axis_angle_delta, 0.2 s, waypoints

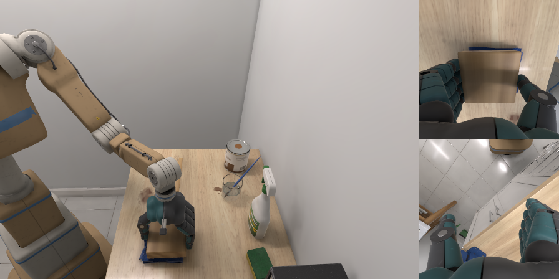R 659 -242 1108, 0 0 -100, 0 100 0, 156, tips 0 -96 181, 43 93 184, 14 93 184, -14 93 184, -43 93 184. L 604 268 966, 7 -7 -100, -71 -71 1, 119, tips 0 75 181, 43 -70 184, 14 -70 184, -14 -70 184, -43 -70 184. Camera 982 -21 1757, -48 61 -63, 75 65 6

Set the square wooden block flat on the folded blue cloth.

left position: -0.3 0.0 0.0; rotation: 0.66 0.73 -0.17 0.1; gripper: 10.4; thumb: 0.0 -2.3 0.2; index: 0.0 1.1 0.1; middle: 0.0 1.1 0.1; ring: 0.0 1.1 0.1; little: 0.0 1.1 0.1
